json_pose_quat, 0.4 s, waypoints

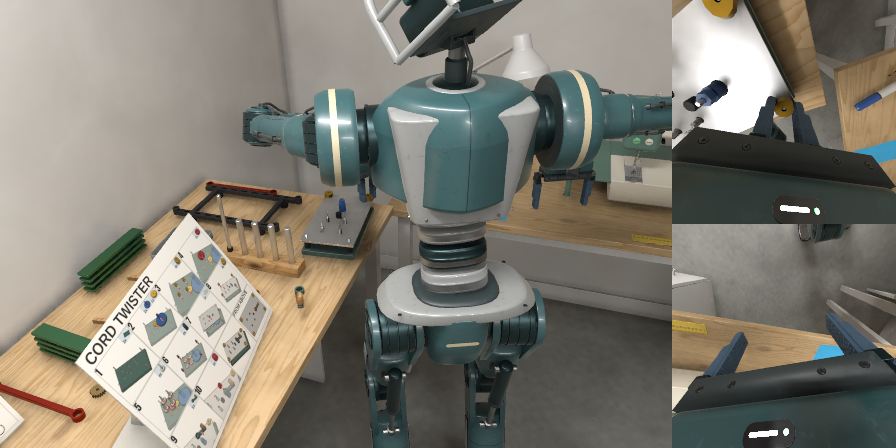R 273 -332 111, 0 0 -100, 0 100 0, 110. L 455 139 64, 0 0 -100, 53 -85 0, 25. Base. Camera -903 210 869, 84 2 -55, -3 -100 -7
{"right": {"position": [0.273, -0.332, 0.111], "rotation": [0.001, 0.000, 1.000, 0.000], "gripper": 0.110}, "left": {"position": [0.455, 0.139, 0.064], "rotation": [0.002, 0.961, 0.278, 0.000], "gripper": 0.025}, "base": [0.000, 0.000, 0.000]}

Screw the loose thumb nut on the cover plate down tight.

{"right": {"position": [0.274, -0.332, 0.111]}, "left": {"rotation": [0.002, 0.996, -0.089, 0.001], "gripper": 0.021}}
